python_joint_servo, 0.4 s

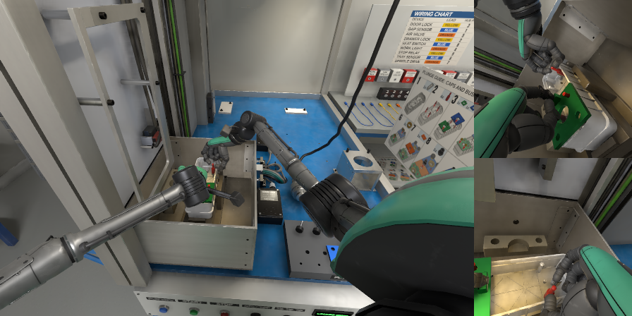R joints 42 31 -10 57 61 -71 -22, 607 -332 955, -8 30 -95, 96 28 0, 9, tips 18 30 106, 18 65 108, 6 43 74, -10 40 66, -21 39 59. L joints 72 -8 -92 69 24 -61 47, 512 -209 973, 34 15 -93, -74 65 -16, 0, tips 33 -78 95, 29 -110 121, 5 -40 64, -10 -37 59, -22 -38 54. Torso joints 364. Base. Head -36 36. Camera 82 -50 1437, 65 -47 -60, -58 -81 2
right.servo_j([0.741, 0.543, -0.172, 0.997, 1.065, -1.231, -0.393])
right.gripper.move(0.009)
right.move_thumb(0.018, 0.030, 0.106)
right.move_index(0.018, 0.065, 0.108)
right.move_middle(0.006, 0.043, 0.074)
right.move_ring(-0.010, 0.040, 0.066)
right.move_little(-0.021, 0.039, 0.059)
left.servo_j([1.249, -0.137, -1.614, 1.205, 0.417, -1.072, 0.823])
left.gripper.move(0.000)
left.move_thumb(0.033, -0.078, 0.095)
left.move_index(0.029, -0.110, 0.121)
left.move_middle(0.005, -0.040, 0.064)
left.move_ring(-0.010, -0.037, 0.059)
left.move_little(-0.022, -0.038, 0.054)
torso.move(0.364)
base.move(0.000, 0.000, 0.000)
head.move(-0.621, 0.620)

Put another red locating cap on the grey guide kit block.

right.servo_j([0.751, 0.531, -0.175, 0.957, 1.064, -1.210, -0.418])
right.move_thumb(0.018, 0.029, 0.106)
right.move_middle(0.007, 0.043, 0.074)
right.move_ring(-0.010, 0.041, 0.066)
left.servo_j([1.246, -0.154, -1.617, 1.170, 0.449, -1.071, 0.790])
left.move_index(0.032, -0.102, 0.124)
left.move_ring(-0.009, -0.038, 0.060)
